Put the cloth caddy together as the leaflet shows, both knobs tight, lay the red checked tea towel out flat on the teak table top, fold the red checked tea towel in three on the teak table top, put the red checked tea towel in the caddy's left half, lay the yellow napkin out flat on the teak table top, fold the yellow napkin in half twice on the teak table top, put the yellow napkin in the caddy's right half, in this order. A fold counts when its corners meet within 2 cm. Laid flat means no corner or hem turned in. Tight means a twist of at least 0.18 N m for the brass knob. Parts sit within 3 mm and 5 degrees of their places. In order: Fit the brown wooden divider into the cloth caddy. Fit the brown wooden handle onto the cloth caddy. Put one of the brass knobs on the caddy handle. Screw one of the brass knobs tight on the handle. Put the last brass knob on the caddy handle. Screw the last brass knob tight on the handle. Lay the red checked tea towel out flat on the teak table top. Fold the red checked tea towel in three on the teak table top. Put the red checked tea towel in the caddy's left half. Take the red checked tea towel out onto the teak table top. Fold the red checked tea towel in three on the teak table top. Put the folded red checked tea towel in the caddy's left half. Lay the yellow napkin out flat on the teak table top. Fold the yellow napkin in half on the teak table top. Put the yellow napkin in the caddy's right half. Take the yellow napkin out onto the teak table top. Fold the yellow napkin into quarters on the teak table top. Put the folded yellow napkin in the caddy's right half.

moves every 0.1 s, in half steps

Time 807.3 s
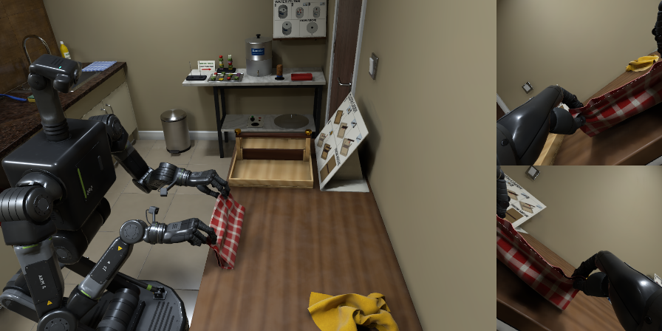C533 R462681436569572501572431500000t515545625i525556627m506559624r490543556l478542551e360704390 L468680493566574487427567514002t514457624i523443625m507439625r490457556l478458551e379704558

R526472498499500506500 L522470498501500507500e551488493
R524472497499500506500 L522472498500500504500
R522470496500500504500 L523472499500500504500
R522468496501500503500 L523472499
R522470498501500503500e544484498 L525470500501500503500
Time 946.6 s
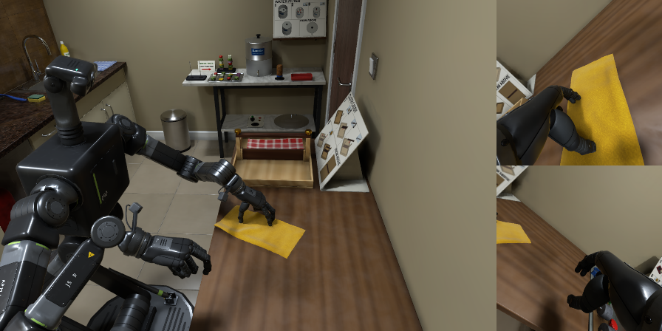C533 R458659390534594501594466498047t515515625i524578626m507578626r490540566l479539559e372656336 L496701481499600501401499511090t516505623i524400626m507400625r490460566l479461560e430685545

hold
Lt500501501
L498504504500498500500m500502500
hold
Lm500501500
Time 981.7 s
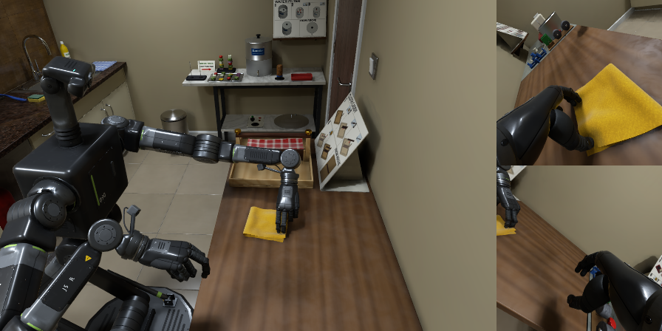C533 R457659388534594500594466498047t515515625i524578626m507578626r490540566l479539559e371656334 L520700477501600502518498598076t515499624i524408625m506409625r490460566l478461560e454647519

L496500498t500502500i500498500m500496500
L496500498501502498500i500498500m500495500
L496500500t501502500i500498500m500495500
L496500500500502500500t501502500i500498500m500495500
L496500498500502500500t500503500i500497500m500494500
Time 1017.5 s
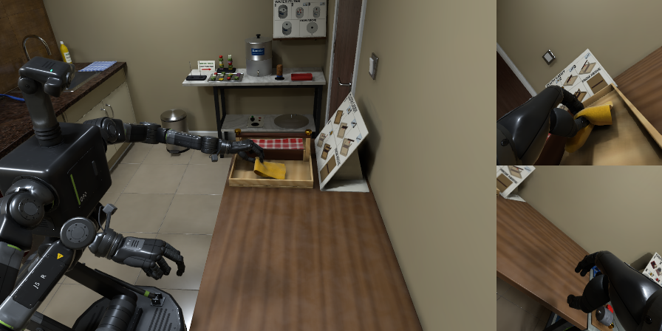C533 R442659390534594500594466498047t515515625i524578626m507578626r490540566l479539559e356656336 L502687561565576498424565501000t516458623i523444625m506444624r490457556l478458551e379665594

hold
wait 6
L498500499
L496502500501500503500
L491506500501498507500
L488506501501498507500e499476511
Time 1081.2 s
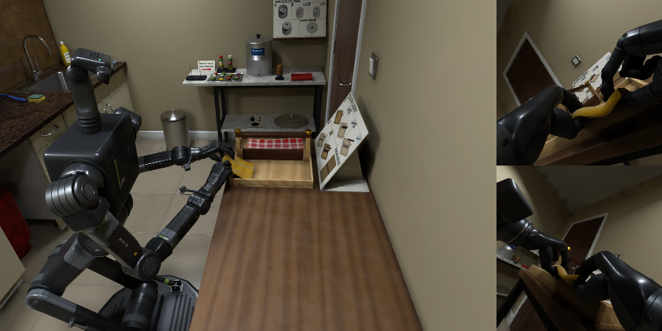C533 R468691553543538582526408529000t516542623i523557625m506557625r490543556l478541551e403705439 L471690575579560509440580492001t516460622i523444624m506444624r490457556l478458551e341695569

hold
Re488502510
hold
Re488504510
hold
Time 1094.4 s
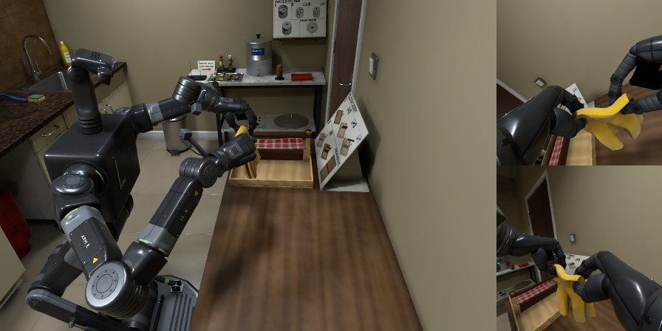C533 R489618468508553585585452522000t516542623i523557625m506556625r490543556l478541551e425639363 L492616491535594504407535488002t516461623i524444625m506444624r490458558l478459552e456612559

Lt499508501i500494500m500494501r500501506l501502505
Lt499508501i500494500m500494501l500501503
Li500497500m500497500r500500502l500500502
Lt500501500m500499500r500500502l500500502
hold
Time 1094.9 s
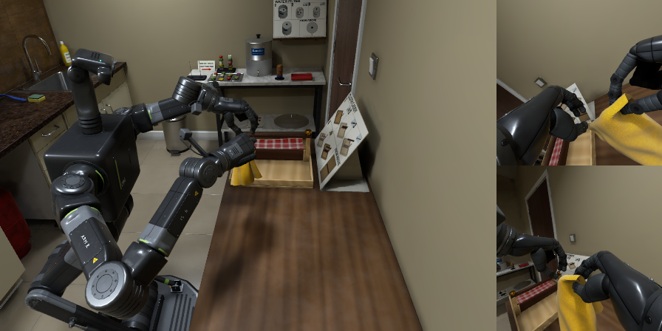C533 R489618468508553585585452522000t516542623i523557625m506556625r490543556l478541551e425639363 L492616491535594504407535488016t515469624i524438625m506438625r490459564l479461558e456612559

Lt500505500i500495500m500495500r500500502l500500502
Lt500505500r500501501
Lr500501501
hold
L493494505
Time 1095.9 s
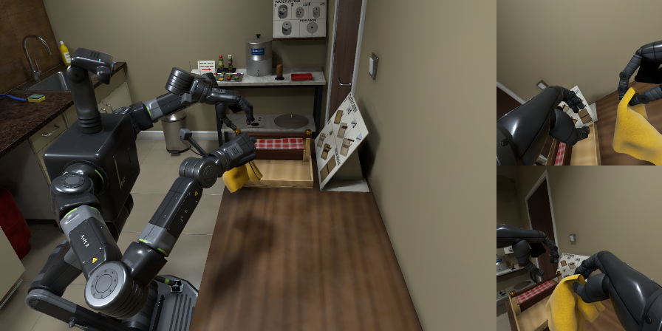C533 R489618468508553585585452522000t516542623i523557625m506556625r490543556l478541551e425639363 L487610497537593501407538494035t515478624i524428625m506428625r490460566l479461559e452606566

L474486559489522492500t500504500e451494607
L479504557479522493500
L483514550471522494500t500502500i500499500m500499500
L483528545469522495500i500499500
L485536542469520495500m500499500
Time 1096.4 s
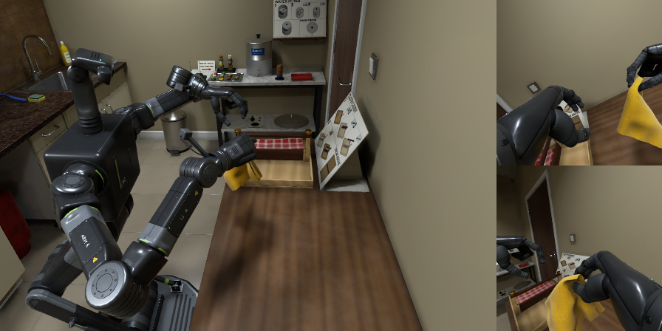C533 R489618468508553585585452522000t516542623i523557625m506556625r490543556l478541551e425639363 L482613508541588475410543504043t515482624i524424625m506424625r490460566l479461559e440615591

L487542538469520495500
L489544535469520495500t500501500i500499500
L490548528469520495500
L492546520468520497500
L495544513467518499500
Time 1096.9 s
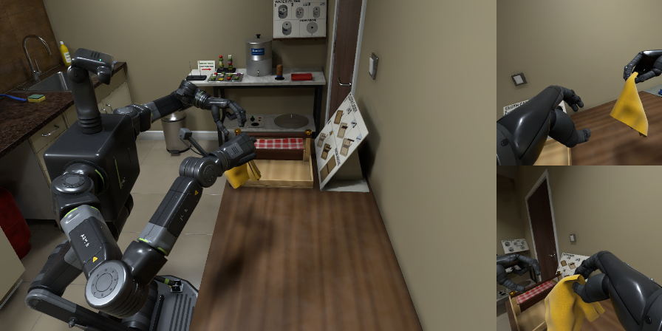C533 R488618469508553584585452522000t516542623i523557625m506556625r490543556l478541551e425639363 L480624514538576446413548506044t515483624i524423625m506424625r490460566l479461559e420633610

L496538507467512503500
L498538504466506509500
L500536500464502513500e459518517
L503536499466502514500
L503536499465500516500
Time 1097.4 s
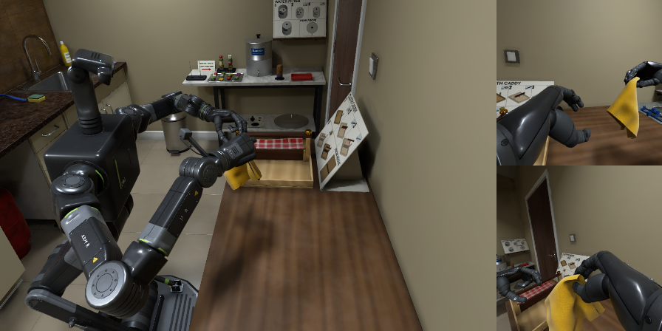C533 R488618468508553585585452522000t516542623i523557625m506556625r490543556l478541551e425639363 L480634514529559425409541497044t515483624i524423625m506424625r490460566l479461559e407639615

L503538499465500516500
L501540498465500516500
L502538496466502514500
L501538494466502514500
L500538491467502516500
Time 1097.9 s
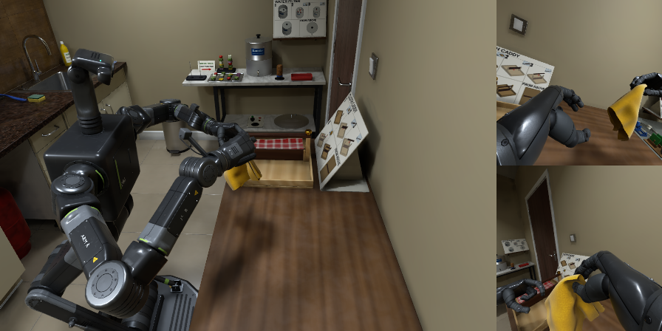C533 R488618469508553584585452522000t516542623i523557625m506556625r490543556l478541551e425639363 L481643513522537410404526488044t515483624i524423625m506424625r490460566l479461559e402647615

L501538489467500516500
L503536486465500516500
L502538483465500516500
L504538479465500516500
L507536479468500515500
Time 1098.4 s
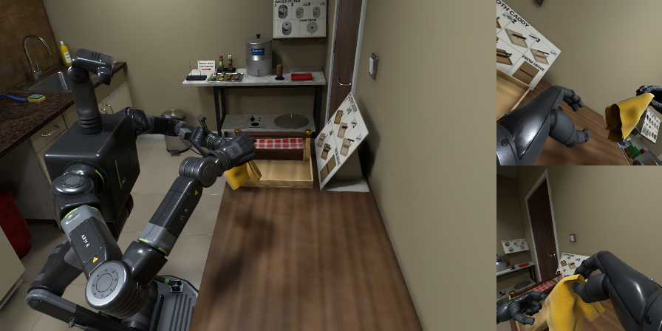C533 R488618469508553584585452522000t516542623i523557625m506556625r490543556l478541551e425639363 L481652508518512402402508483044t515483624i524423625m506424625r490460566l479461559e399665610

L506534476470502514500
L505528478475500509500
L503522481480500508500
L502512488488500505500
L500504496
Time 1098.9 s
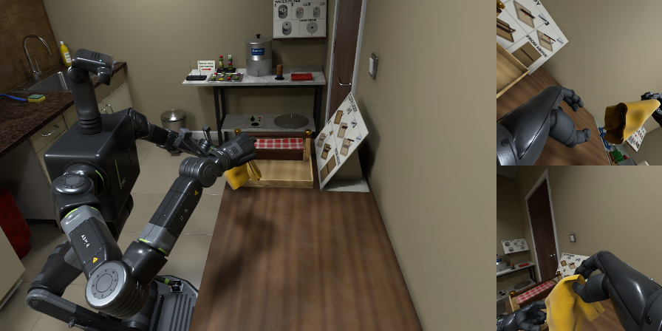C533 R488618468508553584585452522000t516542623i523557625m506556625r490543556l478541551e425639363 L483658504517496402402498483044t515483624i524423625m506424625r490460566l479461559e397679601

hold
hold
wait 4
L501498498
hold
L501500498
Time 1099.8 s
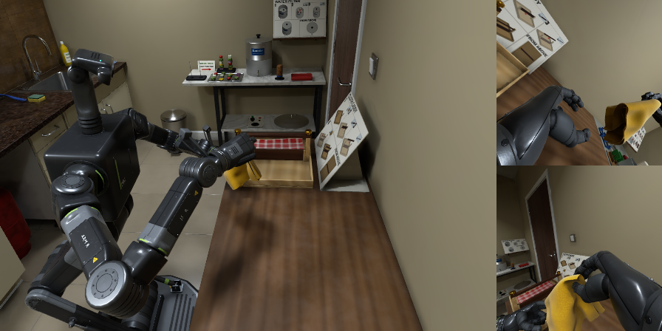C533 R488618468508553585585452522000t516542623i523557625m506556625r490543556l478541551e425639363 L483658504517496402402498483044t515483624i524423625m506424625r490460566l479461559e397679600

hold
L498498499
hold
R500498500500502500500
R500498500500506500500 L501498498498498499500
R504500502500510500500 L502496496498496499500i500501500
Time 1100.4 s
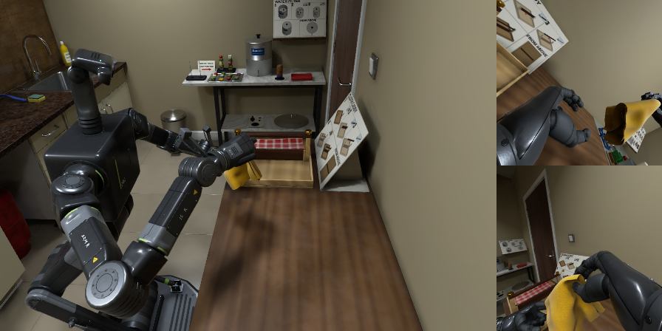C533 R489618468511553584585452520000t516542623i523557625m506556625r490543556l478541551e425639363 L483658503518495402402498482044t515483624i524423625m506424625r490460566l479461559e397680600

R505500503500514500500 L502496496497494501500
R509498505500516500500 L503496495500492500500t500499500m500501500
R509496505500520500500 L505498496500492500500
R511498506500522500500 L505496496498490499500t501497500i500501500
R511498506500524500500e517504515 L505498496498490499500t500499500
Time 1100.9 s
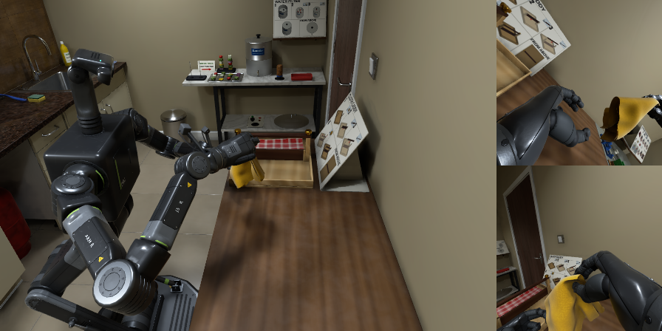C533 R492618469524553582587452506000t516542623i523557625m506556625r490543556l478541551e427640365 L485657502525494403403498475042t515481624i524425625m506424625r490460566l479461559e397686595

R511496506500522500500 L505498494498490499500t500498500m500501500
R511494506500522500500 L505496494498490499500t500501500
R513498505500522500500 L505496496498490499500t500498500i500501500m500501500
R513498505498524499500 L505496496498492499500t500500501
R513498505498524499500 L504496493498492499500t500498500m500501500e501518476
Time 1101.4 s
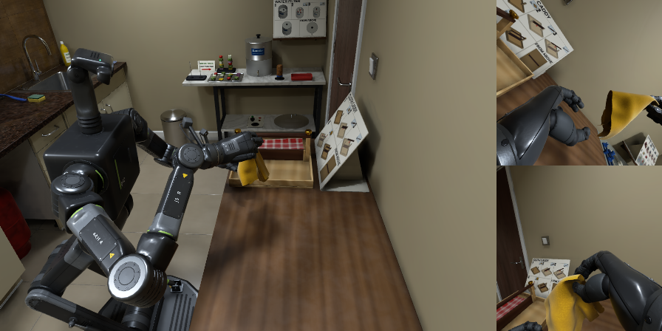C533 R496617470539553575587452489000t516542623i523557625m506556625r490543556l478541551e433642370 L486657501532493406405499468040t515480625i524426625m506426625r490460566l479461559e396692587

R511496506501522498500 L505494494498490499500t501500500
R510496507501522498500 L504494493498490499500t500499500i500501500
R510498507500522500500 L503496495498490499500
R510498507500522500500 L503496495498490499500i500501500m500501500
R512498506500524500500 L505496494498490499500
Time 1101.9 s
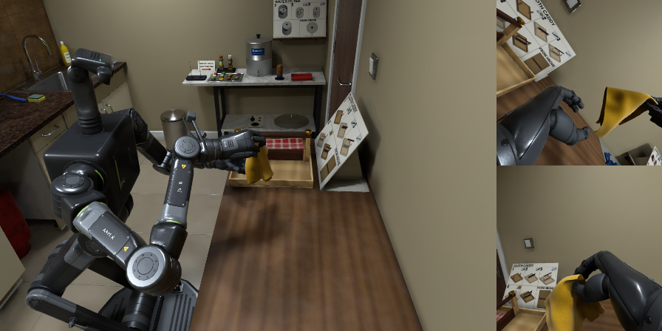C533 R500617471553553567583452472000t516542623i523557625m506556625r490543556l478541551e439643377 L488656500540491409408499460038t515479625i524427625m506427625r490460566l479461559e395697580

R511498506500522500500 L504498493498492499500i500501500
R511496506500520500500 L504498493497492501500
R509498505500516500500
R505498503500514500500 L502496496500494500500
R503498504
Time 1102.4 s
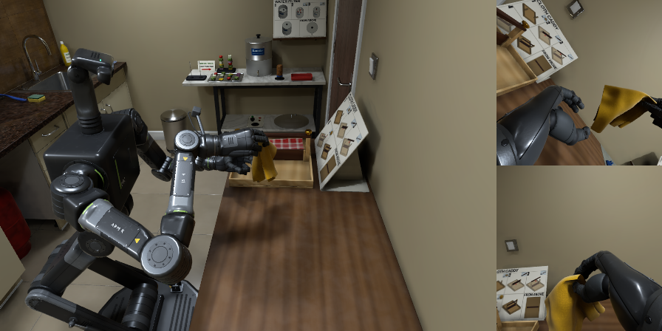C533 R503617471562553558578452460000t516542623i523557625m506556625r490543556l478541551e445643385 L489656499545491411411498455037t515479625i524428625m506427625r490460566l479461559e395701573

R499498502498504499500e504492505
L498498499
hold
hold
hold
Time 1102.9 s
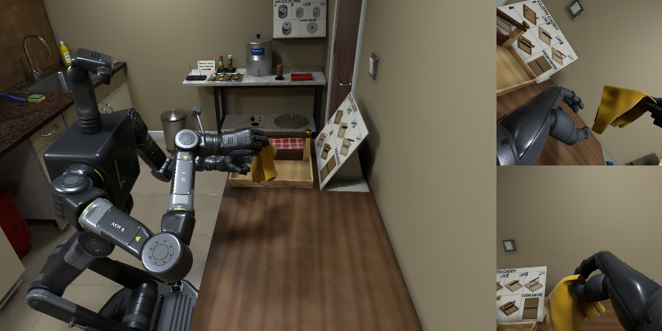C533 R503617472563553557577451460000t516542623i523557625m506556625r490543556l478541551e445642385 L489656498546491412411498454037t515479625i524428625m506427625r490460566l479461559e395701572

hold
hold
hold
hold
hold
hold
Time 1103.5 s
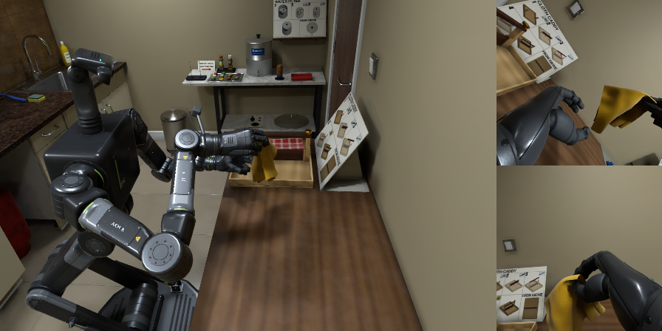C533 R503617472563553557577451460000t516542623i523557625m506556625r490543556l478541551e445642385 L489656498546491412411498454037t515479625i524428625m506427625r490460566l479461559e395701572

hold
hold
hold
L501500498496502498500t500499499m500501500
L502504496495506497500m500499500
L505506496490510497500t500494499i500502500m500502500r500500499
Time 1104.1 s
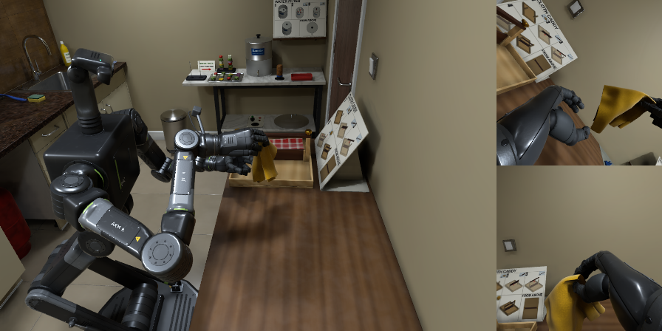C533 R503617471563553557577451460000t516542623i523557625m506556625r490543556l478541551e445642385 L490656498544489411410498456036t515478624i524428625m506428625r490460566l479461559e394701572

L507506495488512496500t500499500r500500501
L509506491487514495500t500498500i500501500r500500499
L510508489485516494500t500495499i500503499m500503499r500500498l500500498
L508508489485516494500t500501500i500501500m500501500r500500499l501500500
L508506489482516495500t500497500i500502500m500502500l500500499
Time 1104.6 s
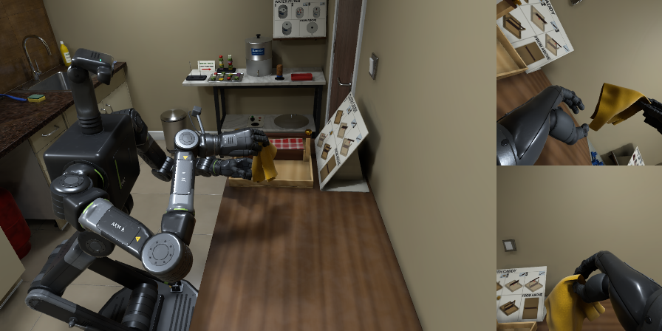C533 R503617472563553557577451460000t516542623i523557625m506556625r490543556l478541551e445642385 L492658495532477408405497467028t515474623i524431625m506431625r490460565l479461558e395701573

L507504486482516495500t500502501i500498501m500499501r500500502l500500501
L509504482485516494500t500496500i500501500m500502500r500499500
L509502482485516494500t500501500i500501500m500501500r500500501
L509500482485516494500t500497500i500502500m500502500
L509502482483516493500t500501500
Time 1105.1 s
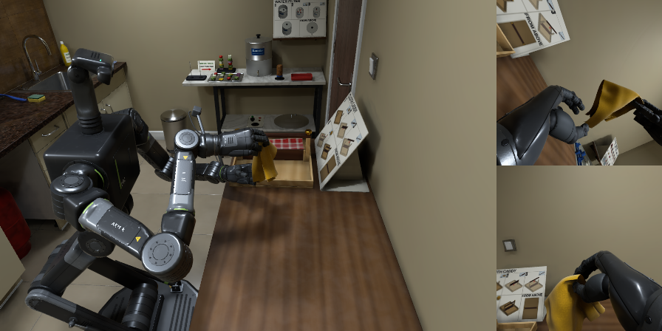C533 R503617472563553557577451460000t516542623i523557625m506556625r490543556l478541551e445642385 L494659491518462409402498481027t515473624i524432625m506432625r490460566l479461559e400700571

L508500480485516494500t500498500m500501500
L507498479490510497500t500494499i499503499m500503499r500500498l500500498
L505494478t500499500i500501500m500501500r500500499l501500500
L502490474t500496499i500503499m500503499r500500499l500500499
L502484474t500502500i500499500m500499500r500500501l500500501
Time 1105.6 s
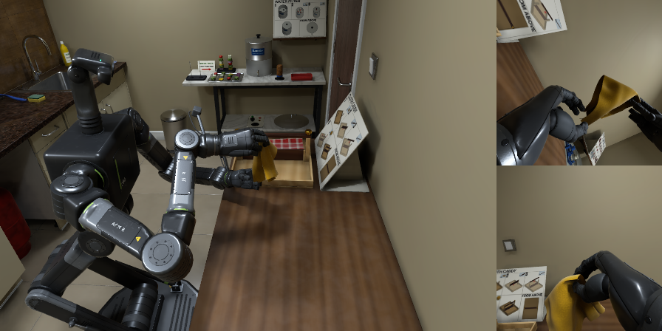C533 R503617472563553557577451460000t516542623i523557625m506556625r490543556l478541551e445642385 L496658486510455411401500489021t515470624i524434625m506434625r490460565l479461558e404700567

L502482474t500497500i500501500m500501500r500499500
L501484476t500503501i500500501m500500501r500500501l500500501
L501486480t500500501i500500501
L500488487t500503500i500501500
Lt500502500
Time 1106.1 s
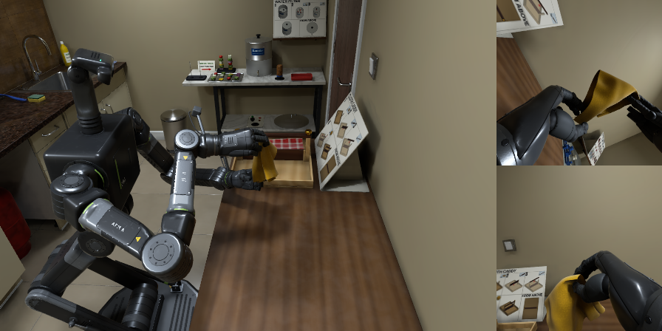C533 R503617471563553557577451460000t516542623i523557625m506556625r490543556l478541551e445642385 L497655480510455411401500489021t515470624i523434626m506435625r490460566l479461559e407701563

L496496498
hold
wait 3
L500496500t500498500i500502500m500502500
L500494500i500501500
L501492498t500493499i500503500m500504499r500500498l500500499
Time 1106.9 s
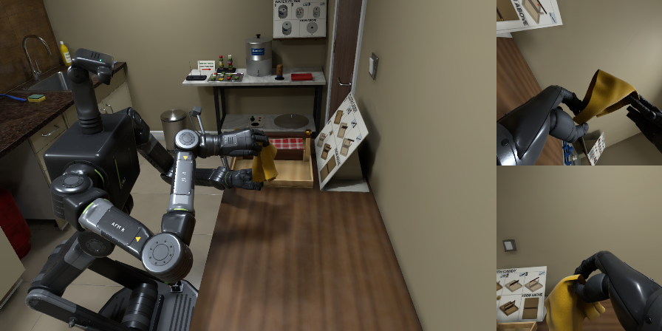C533 R503617471563553557577451460000t516542623i523557625m506556625r490543556l478541551e445642385 L497654480510456411401500489020t515471624i523436625m506436625r490460566l479461559e408700563

Lt500497500i500504500m500503500r499500500l501500500
Lt500499500i500501500m500501500r500500501
Lt500495499i500503499m500503499r500500499l500500499
Lt501489497i499505499m500506498r500500497l500500497
Li499505499
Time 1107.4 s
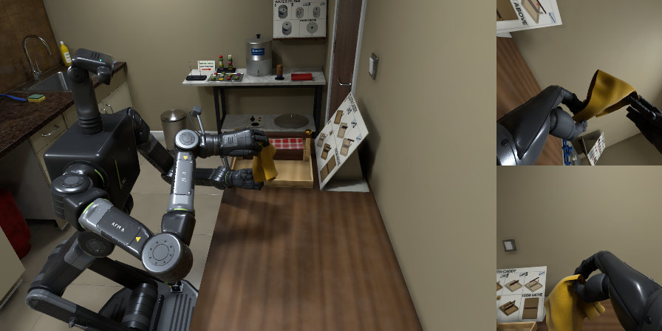C533 R503617471563553557577451460000t516542623i523557625m506556625r490543556l478541551e445642385 L497654479510456411401500489007t515463623i523441624m506441624r490460564l479461558e408700562

Lt501493498i499504499m500504499r500500497l501499497
Lt500496499i500503499m500503499r500500497
Ll501499498
Lm500503499r500500497l500500498
Lt500495499m500504499l500500498
Lr500499497l500500498
Li500503499l500499498
Lt500494498i499504499m499505498
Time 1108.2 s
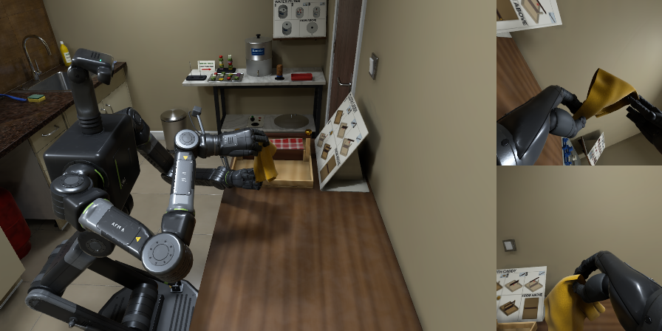C533 R503617471563553557577451460000t516542623i523557625m506556625r490543556l478541551e445642385 L497654479510456411401500489000t516458622i523444624m507444624r490459557l479459552e408700562

Lr500499499l500499499
hold
Lr500499499
Li500504499r500499499
hold
Lr499499499
Lm500505498
hold
Lr500499500
R498496499500498500500 L498494504504500500500
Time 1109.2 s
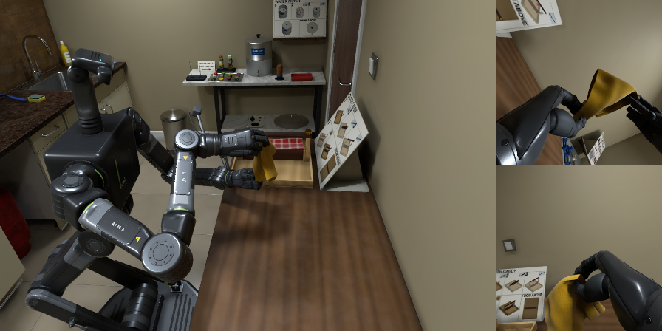C533 R503617471563553557578451460000t516542623i523557625m506556625r490543556l478541551e445642385 L497654479511456411401499489000t516459623i523444624m506444625r490457556l478458551e408700562

R498496495500496500500 L496490507510500498500
R497498492500494500500 L496482512518500496500
R496500491500492500500 L497478514524500497500
R494500490500492500500 L496476516529500497500t500493498
R493500487500490500500 L495474518531498496500
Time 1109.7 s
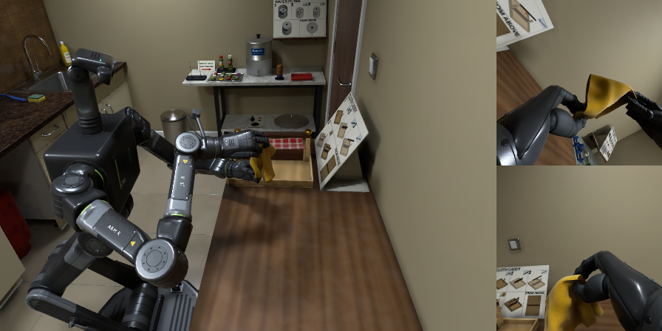C533 R502617470559553561580451464000t516542623i523557625m506556625r490543556l478541551e443642382 L497650482510473404401504489000t516459623i523444624m506444625r490457556l478458551e414693574

R493500487500488500500 L495472518534498495500i499504499e541422578
R496502487500488500500 L495470518534500495500m500506498
R495502488502490501500 L495470518534500495500
R495504488503490499500 L496470516534498495500t500492497i499505498
R496504491501488498500 L496470516534498495500
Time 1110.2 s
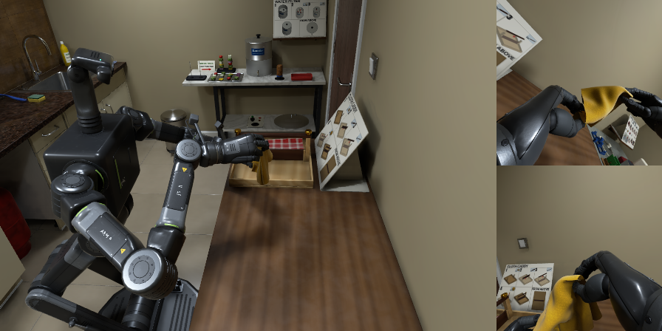C533 R501619467553552567583452472000t516542623i523557625m506556625r490543556l478541551e437643375 L496644487511501401401511489000t516459623i523445625m507445625r490457556l478458551e423672591

R497506489500488500500 L496470516534500495500m499506497
R496504491500490500500 L497470514534500495500
R496504491500490500500 L495468513534498495500
R497504494500488500500 L495470513534498495500
R497506494500486500500 L495470513533498493500
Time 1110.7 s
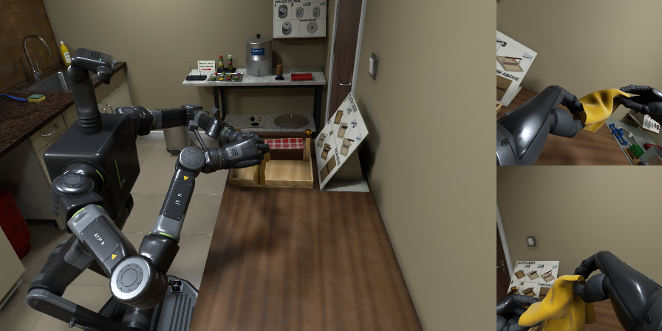C533 R501620465546553571585452480000t516542623i523557625m506556625r490543556l478541551e433644371 L496638490513529405402517492000t516459623i523445625m506445625r490457556l478458551e428649600

R497506494500486500500 L496468512532498487500
R497508494500486500500 L495468509531496484500
R496508495500484500500 L495466509529496483500
R495510497500484500500 L495466509529496483500
R495512497500484500500 L494468511527496483500e502450505
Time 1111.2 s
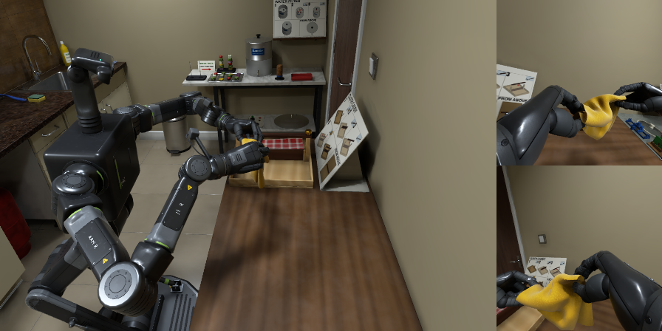C533 R500623464536553577587452492000t516542623i523557625m506556625r490543556l478541551e428644366 L496631494521550416405532495000t516459623i523445625m506445625r490457556l478458551e430635602

R493516496500486500500e481494484 L493470510530496482500
R493516496500486500500 L494468511530496482500
R494514499501484498500 L495466509527496483500
R494516499501484498500 L496468507526496484500
R495514497500488500500 L497472505524498485500
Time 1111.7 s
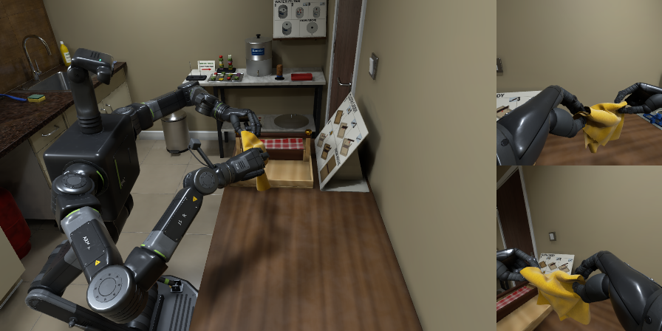C533 R498628464526552581587451503000t516542623i523557625m506556625r490543556l478541551e424643363 L496624496532564430411546501000t516459623i523445624m506445625r490457556l478458551e430625602

R496510498500490500500 L495476504520498488500
R497506501 L495482504514498491500
R497504501500496500500t500503499i499498499m500497499r500499502l500499501
Rt499496501i500502500m500502500r500498506l501498506
Rt499490502i500505501m500506501r500497507l501498505
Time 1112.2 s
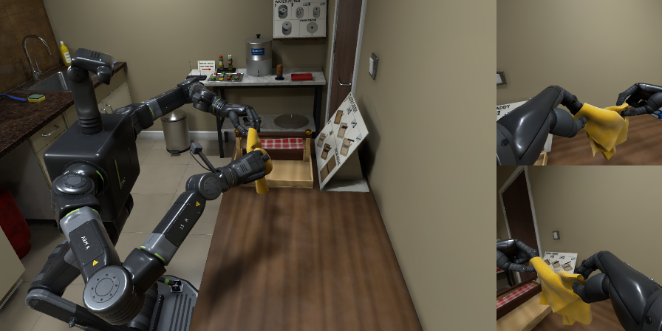C533 R498629464523553582587452507003t515540623i523558625m506557625r490541560l479540554e423642362 L495622497536568436413550504000t516459623i523445624m506445625r490457556l478458551e431621602

Rt499490502m500507501r500499507
Rl500500502
Rt500497500m500501500r500501503
Rr500500502l500500502
Rt500499500i500501500m500501500l500500502
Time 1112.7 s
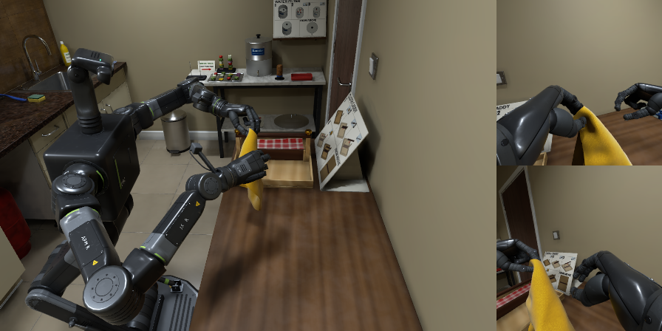C533 R498629464523553582587452507016t515531624i523562626m506562626r490540566l479539558e423642362 L495622497536568436413550504000t516459623i523445624m506445625r490457556l478458551e431621602

Rt500494500i500506500m500506500
Rl500500501
hold
hold
hold
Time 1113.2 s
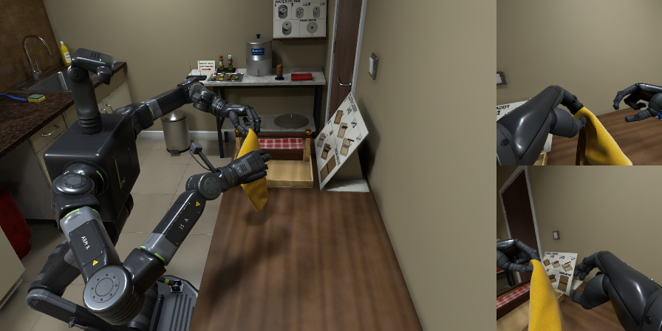C533 R498629464523553582587452507028t515525624i523568626m506568626r490540566l478539559e423642362 L495622497536568436413550504000t516459623i523445624m506445625r490457556l478458551e431621602

Rt500499500i500501500m500501500
Rt500495500i500505500m500505500
hold
hold
hold
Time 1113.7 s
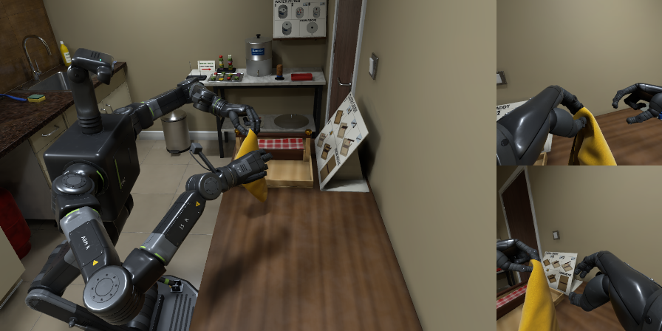C533 R498629464523553582587452507037t514521624i523573626m506573626r490540566l478539559e423642362 L496622497536568436413550504000t516459623i523445624m506445625r490457556l478458551e431621602

hold
R496496498i500501500 L497496501
R493498487500498500500 L497494501504498497500
R490500477500496500500t501499500m500501500 L497490501506498497500
R485504460500494500500 L495486497510498494500
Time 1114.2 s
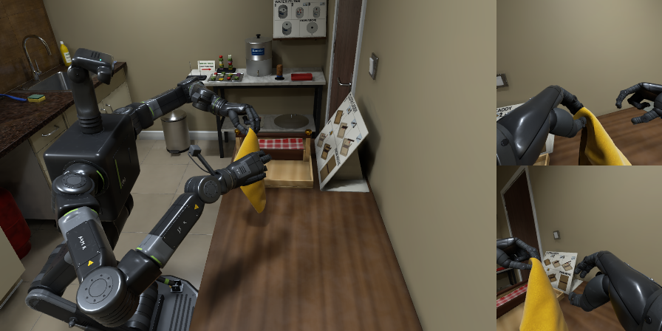C533 R497629461521553582587452508039t515520624i523574626m506574626r490540566l478539559e420641360 L495621497538569438414551505000t516459623i523445624m506445625r490457556l478458551e431620602

R481506450500490500500t500498500i500501500m500502500 L495484497513498493500
R480508447500488500500 L493480496515496492500
R481508454502490501500 L495478497516496490500
R483512473506498505500 L495478497516496490500
R485516490511506510500 L496478498516496490500
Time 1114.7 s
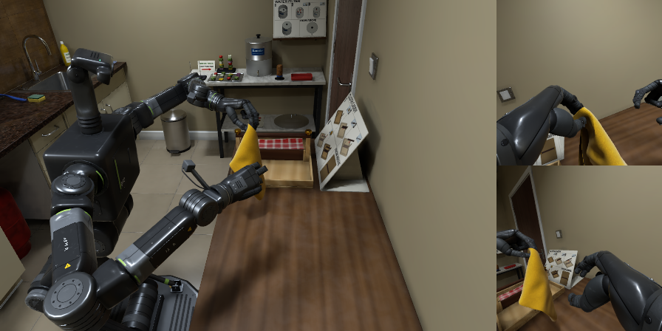C533 R493632451516551585588453511042t515519624i523575626m506575626r490540566l478539559e409637353 L495616497545573449418556509000t516459623i523445624m506445625r490457556l478458551e433615599

R486526502516514517500 L495478497516496490500
R487532504518518521500 L496480500518494491500
R488540505520520522500 L494478499518494491500
R488544505521520520500 L495478497516494490500
R489552508521520520500e487554507 L495478497516494490500
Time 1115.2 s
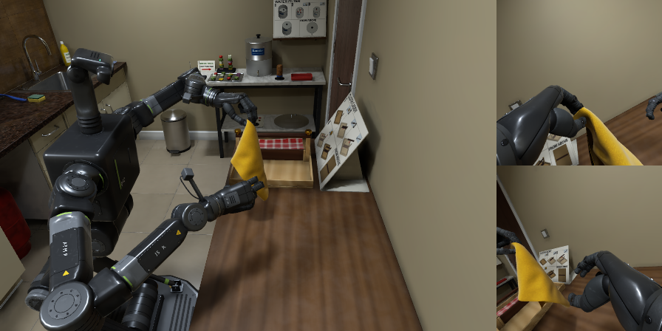C533 R490642451522540589595469491042t515519624i523575626m506576626r490540566l478539559e405643353 L494611497553576462422561514000t516459623i523445624m506445625r490457556l478458551e435609596

R488558510518520521500 L496478495516494490500
R486562513520520522500 L496476495518494491500
R487566516521520520500 L496478495518494491500e503464481
R487566516519520519500 L495482497515496492500
R487562516516518517500 L495484497513496493500
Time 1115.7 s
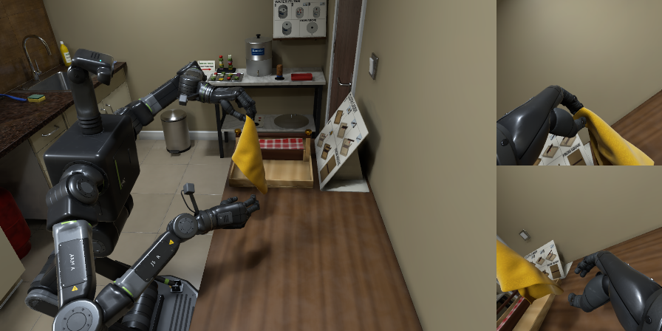C533 R488658454531529591595489471042t515519624i523575626m506576626r490540566l478539559e402661357 L494607496559577476426564520000t516459623i523445624m506445625r490457556l478458551e436602591

R490550515511514513500 L495486497510496494500
R493540514509510509500 L496488498509496496500
R497520510
hold
R499500502500500500500
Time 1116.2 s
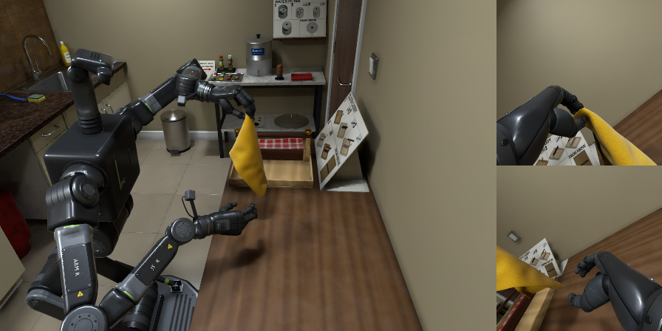C533 R487665456535526590594496465042t515519624i523575626m506576626r490540566l478539559e399671362 L494605495562576481427564522000t516459623i523445624m506445625r490457556l478458551e437599589

hold
hold
hold
hold
hold
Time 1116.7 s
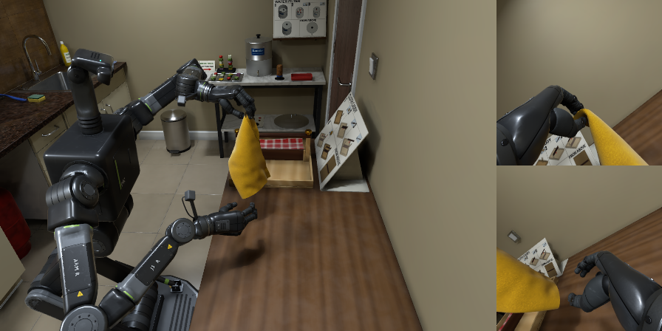C533 R487665456535526590594496465042t515519624i523575626m506576626r490540566l478539559e399671362 L494605495562576481427565522000t516459623i523445624m506445625r490457556l478458551e437599589

hold
hold
hold
hold
hold
